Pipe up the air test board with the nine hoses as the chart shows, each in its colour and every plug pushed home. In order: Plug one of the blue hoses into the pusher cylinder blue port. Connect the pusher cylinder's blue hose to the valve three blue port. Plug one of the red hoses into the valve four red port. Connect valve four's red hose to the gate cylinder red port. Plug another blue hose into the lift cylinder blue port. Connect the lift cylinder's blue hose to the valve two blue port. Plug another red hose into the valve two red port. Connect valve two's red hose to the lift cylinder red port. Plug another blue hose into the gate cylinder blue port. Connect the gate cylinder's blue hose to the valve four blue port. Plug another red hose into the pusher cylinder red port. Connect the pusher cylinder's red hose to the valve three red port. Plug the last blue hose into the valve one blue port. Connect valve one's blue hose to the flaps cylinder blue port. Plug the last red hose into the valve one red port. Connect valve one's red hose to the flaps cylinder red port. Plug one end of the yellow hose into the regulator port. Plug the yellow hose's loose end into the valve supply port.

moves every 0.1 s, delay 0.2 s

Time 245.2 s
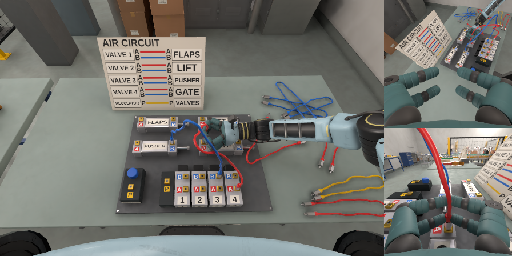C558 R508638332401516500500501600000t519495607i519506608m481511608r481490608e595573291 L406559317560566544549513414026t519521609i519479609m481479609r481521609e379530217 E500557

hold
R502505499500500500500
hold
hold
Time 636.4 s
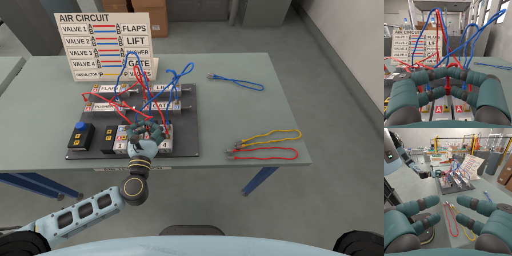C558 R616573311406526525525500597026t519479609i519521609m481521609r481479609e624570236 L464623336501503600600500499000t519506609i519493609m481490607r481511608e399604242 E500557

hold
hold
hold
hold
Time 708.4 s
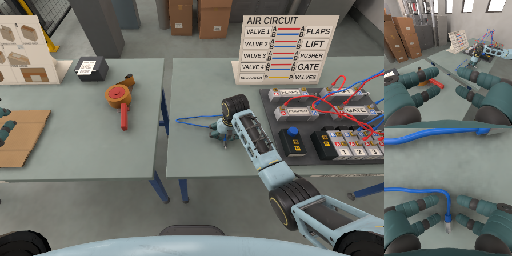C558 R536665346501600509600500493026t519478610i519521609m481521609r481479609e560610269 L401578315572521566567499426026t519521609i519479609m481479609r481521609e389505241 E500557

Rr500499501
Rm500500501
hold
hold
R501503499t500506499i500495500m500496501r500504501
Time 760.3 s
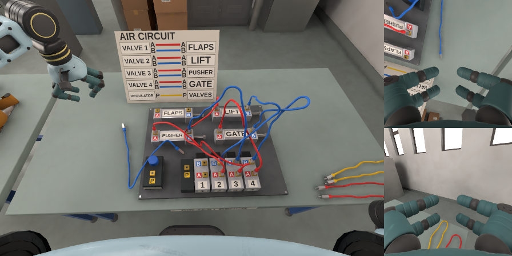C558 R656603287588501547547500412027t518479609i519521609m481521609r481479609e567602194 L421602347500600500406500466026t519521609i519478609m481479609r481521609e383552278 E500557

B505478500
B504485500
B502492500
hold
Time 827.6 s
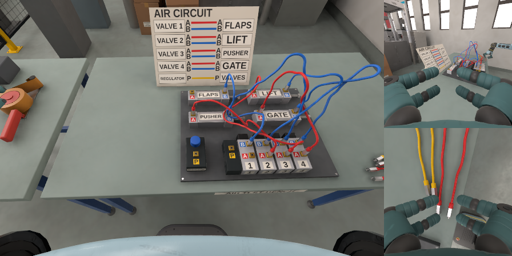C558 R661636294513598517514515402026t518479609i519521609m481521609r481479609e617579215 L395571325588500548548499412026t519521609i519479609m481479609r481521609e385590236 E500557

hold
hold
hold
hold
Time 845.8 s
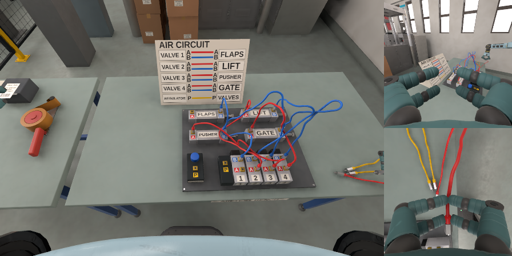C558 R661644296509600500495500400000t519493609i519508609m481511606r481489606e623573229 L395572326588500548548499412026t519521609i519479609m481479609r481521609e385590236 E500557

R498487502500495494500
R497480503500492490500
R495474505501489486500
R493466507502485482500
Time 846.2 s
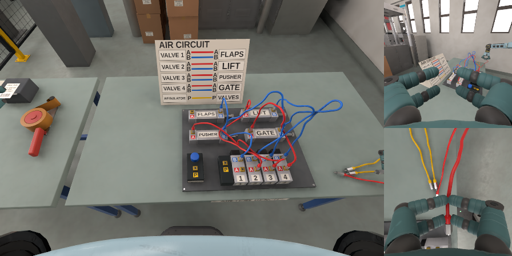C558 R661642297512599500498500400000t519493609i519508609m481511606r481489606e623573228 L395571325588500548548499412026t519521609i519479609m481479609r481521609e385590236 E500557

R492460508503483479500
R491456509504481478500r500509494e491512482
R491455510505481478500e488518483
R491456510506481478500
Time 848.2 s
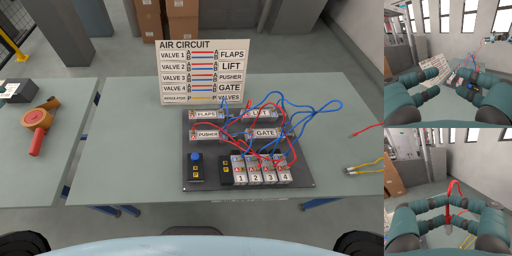C558 R645563315545518587589500454000t519494608i519508609m481511606r481489606e604586200 L395571325588500548548499412026t519521609i519479609m481479609r481521609e386590236 E500557

R499428509512488496500t500509493e525484523
R500429509509490497500e528477525
R501431509507492498500e528474528
R501438508505493499500e525473527
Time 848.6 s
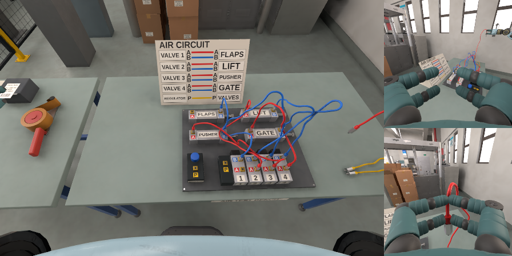C558 R643539318530499595595500470000t519494608i519507609m481510606r481489606e610582205 L395571325588500548548499412026t519521609i519479609m481479609r481521609e386590236 E500557

R501448507504495499500
R501460505
R501471503502499500500
R501483501
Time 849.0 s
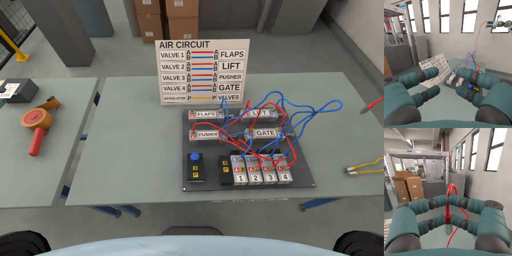C558 R644517322521493598598500479000t519494608i519507609m481510606r481489606e619573214 L395571325588500548548499412026t519521609i519479609m481479609r481521609e386590236 E500557

R500493499501500500500
hold
hold
hold
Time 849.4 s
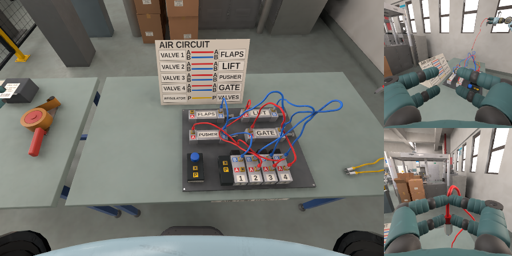C558 R644509323520492598598500480000t519494608i519507609m481510606r481489606e622569217 L395571325588500548548499412026t519521609i519479609m481479609r481521609e386590236 E500557

hold
hold
hold
hold
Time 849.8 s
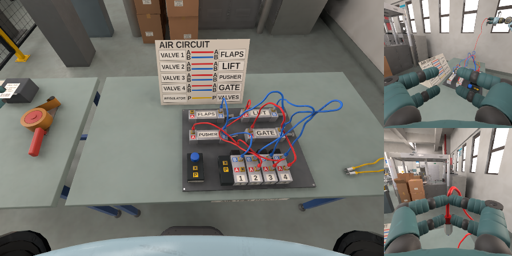C558 R644509323520491598598500480000t519494608i519507609m481510606r481489606e622569217 L395571325588500548548499412026t519521609i519479609m481479609r481521609e386590236 E500557

hold
hold
hold
R500499499
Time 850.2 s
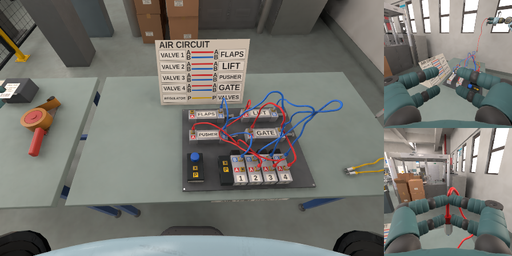C558 R644509323520491598598500480000t519494608i519507609m481510606r481489606e622569217 L395571325588500548548499412026t519521609i519479609m481479609r481521609e386590236 E500557

hold
hold
hold
hold
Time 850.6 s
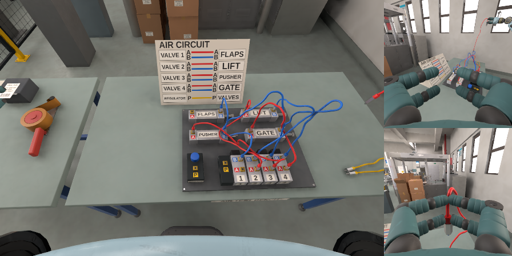C558 R644509323520491598598500480000t519494608i519508610m481510606r481489606e622569217 L395571325588500548548499412026t519521609i519479609m481479609r481521609e386590236 E500557

hold
hold
hold
hold
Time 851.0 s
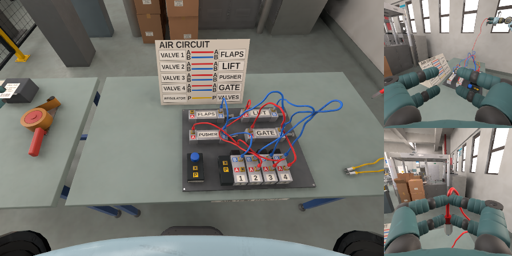C558 R644509323520491598598500480000t519494608i519508610m481510606r481489606e622569217 L395571325588500548548499412026t519521609i519479609m481479609r481521609e386590236 E500557

hold
hold
hold
hold
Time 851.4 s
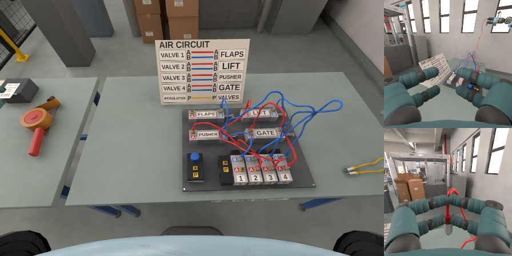C558 R644509323520491598598500480000t519494608i519508610m481510606r481489606e622569217 L395571325588500548548499412026t519521609i519479609m481479609r481521609e386590236 E500557

hold
hold
hold
hold
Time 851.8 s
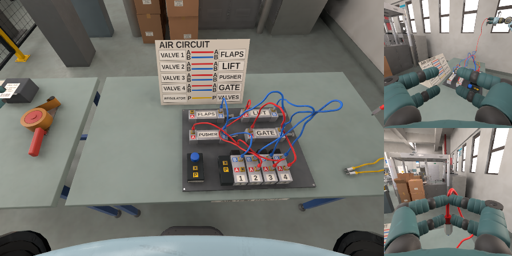C558 R644509323520491598598500480000t519494608i519508610m481510606r481489606e622569217 L395571325588500548548499412026t519521609i519479609m481479609r481521609e386590236 E500557

hold
hold
hold
hold
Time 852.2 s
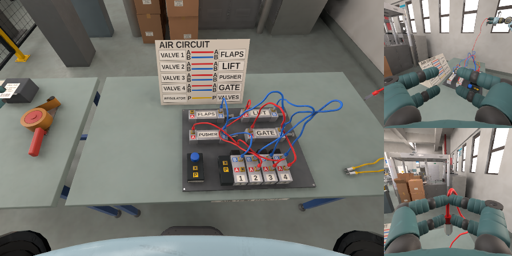C558 R644509323520491598598500480000t519494608i519508610m481510606r481489606e622569217 L395571325588500548548499412026t519521609i519479609m481479609r481521609e386590236 E500557

hold
hold
hold
hold
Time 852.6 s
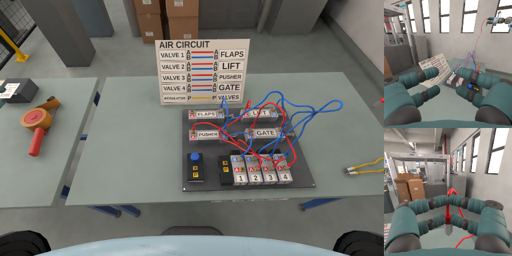C558 R644509323520491598598500480000t519494608i519508610m481510606r481489606e622569217 L395571325588500548548499412026t519521609i519479609m481479609r481521609e386590236 E500557

hold
hold
hold
hold
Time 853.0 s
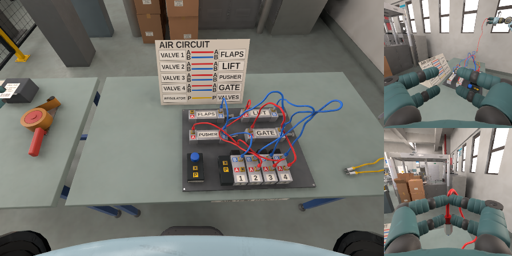C558 R644509323520491598598500480000t519494608i519508610m481510606r481489606e622569217 L395571325588500548548499412026t519521609i519479609m481479609r481521609e386590236 E500557

hold
hold
hold
hold
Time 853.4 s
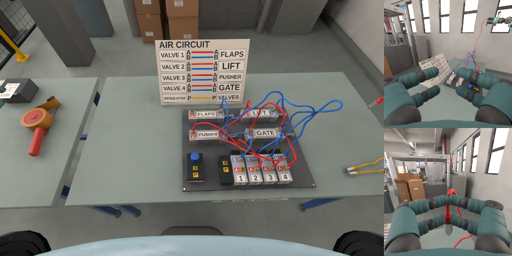C558 R644509323520491598598500480000t519494608i519508610m481510606r481489606e622569217 L395571325588500548548499412026t519521609i519479609m481479609r481521609e386590236 E500557

Re500505506
Re499513515
R501499498e498520524
Re497522529
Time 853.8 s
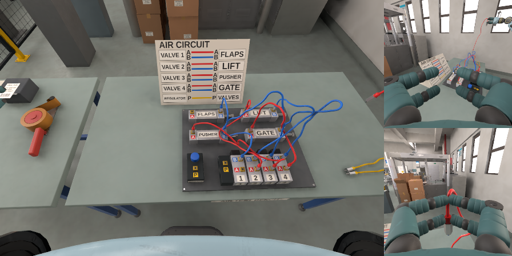C558 R644509323520491598598500480000t519494608i519508610m481510606r481489606e622570218 L395571325588500548548499412026t519521609i519479609m481479609r481521609e386590236 E500557

Re496522532
Re495520534
Re494519536
Re492518538
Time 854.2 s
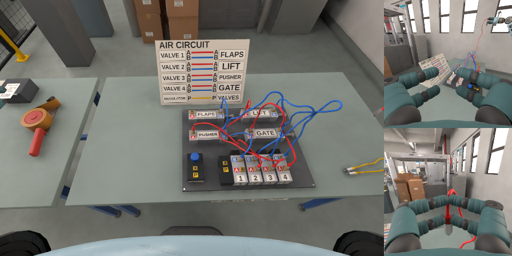C558 R644510323520491598598500480000t519494608i519508610m481510606r481489606e621577227 L395571325588500548548499412026t519521609i519479609m481479609r481521609e386590236 E500557

Re490516540
Re488514543
R500499498e486511545
Re483509548
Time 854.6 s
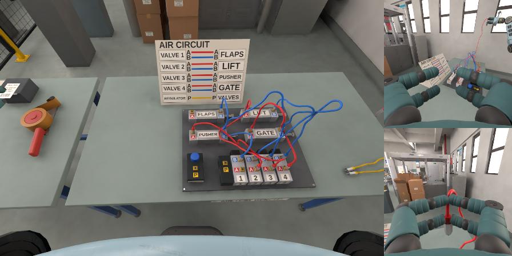C558 R644510323520491598598500480000t519494608i519508610m481510606r481489606e618583240 L395571325588500548548499412026t519521609i519479609m481479609r481521609e386590236 E500557

Re481505549
Re478501551
Re476497551
Re474492551
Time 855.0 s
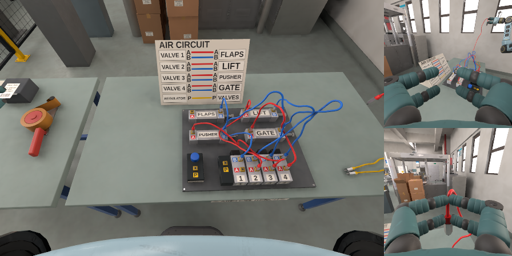C558 R644510323519491598598500481000t519494608i519508610m481510606r481489606e613587256 L395571325588500548548499412026t519521609i519479609m481479609r481521609e386590236 E500557

R500498498e474488549
R499494499e481486537
R499490500501500500500
R498483501501499500500
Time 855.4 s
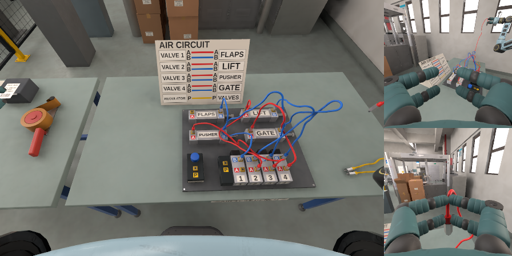C558 R644510322519491598598500481000t519494608i519508610m481510606r481489606e605585273 L395571325588500548548499412026t519521609i519479609m481479609r481521609e386590236 E500557

R497478501502499500500
R494472502502498500500
R491469503503497500500
R487467505503496499500
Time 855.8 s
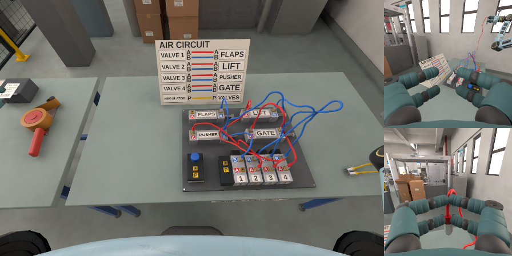C558 R643505323518490598598500482000t519494608i519508610m481510606r481489606e604580279 L395571325588500548548499412026t519521609i519479609m481479609r481521609e386590236 E500557

R483465505503495499500
R478463506503495499500
R472462506504494500500
R465461506504493500500
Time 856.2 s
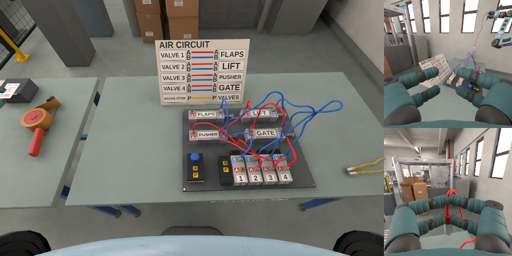C558 R639494325514488598599500486000t519494608i519508610m481510606r481489606e607572280 L395571325588500548548499412026t519521609i519479609m481479609r481521609e386590236 E500557

R458461507504492500500
R452464507504491500500
R446469507504490500500
R440476506503489500500
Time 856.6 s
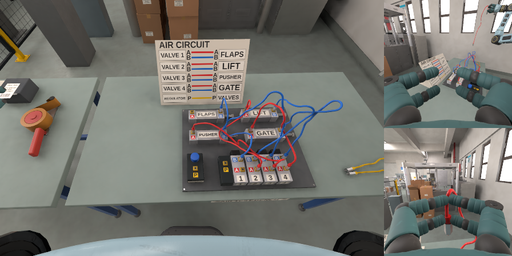C558 R628480329507485599600500493000t519494608i519508610m481510606r481489606e608563282 L395571325588500548548499412026t519521609i519479609m481479609r481521609e386590236 E500557

R436481505503489500500
R432487504502489500500
R428490503502488500500
R426494502502488500500
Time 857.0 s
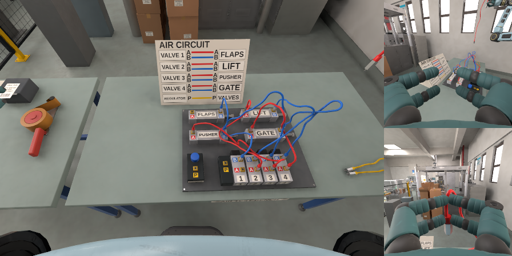C558 R608471332495482598600501505000t519494608i519508610m481510606r481489606e605556287 L395571325588500548548499412026t519521609i519479609m481479609r481521609e386590236 E500557

R424496501502487500500
R424499501501487500500
R424500500501487500500
R424502499501486500500
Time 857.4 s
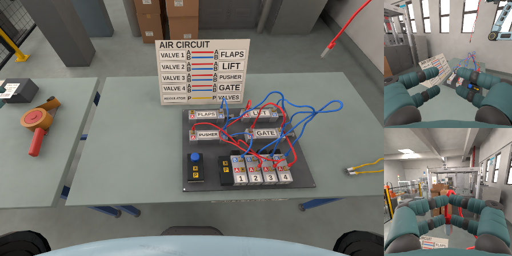C558 R582468333482480596598500518000t519494608i519508610m481510606r481489606e597554293 L395571325588500548548499412026t519521609i519479609m481479609r481521609e386590235 E500557

R425504498501486500500
R427508498500486500500
R428510498500486499500
R429513498500485499500
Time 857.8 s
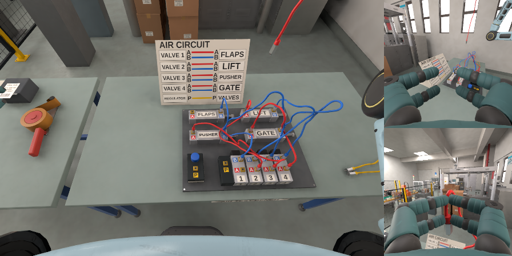C558 R555469334468479592594500533000t519494608i519508610m481510606r481489606e587553299 L395571325588500548548499412026t519521609i519479609m481479609r481521609e386590235 E500557

R429516498499485499500 L501499499
R430520497499486500500
R432523497499486500500
R434526497499486499500e474520501
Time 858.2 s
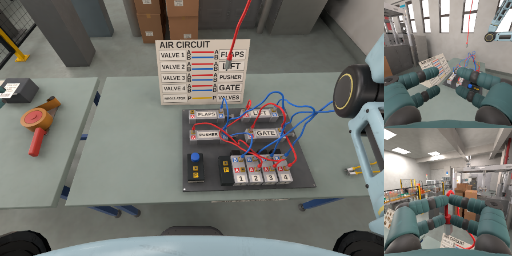C558 R529473334453480586588500548000t519494608i519508610m481510606r481489606e576555303 L395571325588500548548499412026t519521609i519479609m481479609r481521609e386590235 E500557

R437529497499486499500e478523499
R441534497498486498500
R444539497498487498500
R447545498497487497500t500509493
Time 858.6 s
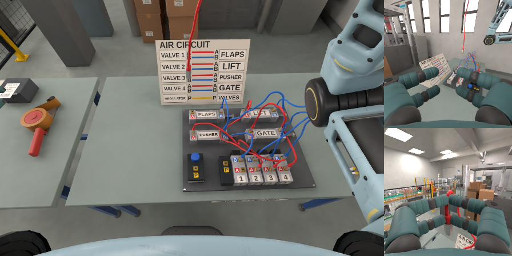C558 R505482334440482578579500561000t519494608i519507610m481510606r481489606e567561304 L395571325588500548548499412026t519521609i519479609m481479609r481521609e386590235 E500557

R450549497497487497500
R456553498497488497500
R462557497497489497500
R468561498497490496500e505536482
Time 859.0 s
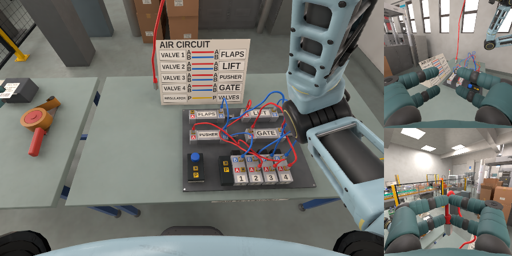C558 R485496334428486568569500573000t519494609i519507610m481510606r481489606e560572301 L395571325588500548548499412026t519521609i519479609m481479609r481521609e386590235 E500557

R473563498497491496500e510535480
R479566498497492496500e513534477
R483568498498493496500e515534475
R488570497498495497500e518533472
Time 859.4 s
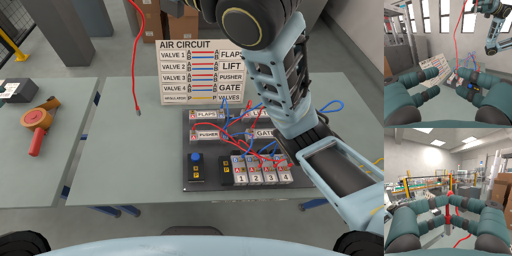C558 R473517334420491560560500580000t519494609i519507610m481510606r481489606e561585295 L395571325588500548548499412026t519521609i519479609m481479609r481521609e386590235 E500557

R492571497498496497500
R499570495498498497500
R505570494
R512568492499502498500
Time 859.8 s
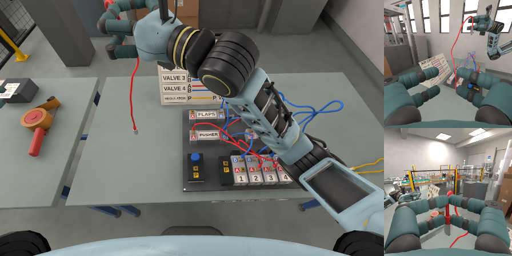C558 R467542333416496554554500584000t519494609i519507610m481510606r481489606e566597285 L395571325588500548548499412026t519521609i519479609m481479609r481521609e386590235 E500557

R518567491499504498500
R524563489499506499500e526521451
R528561488499507499500
R533558486500509500500
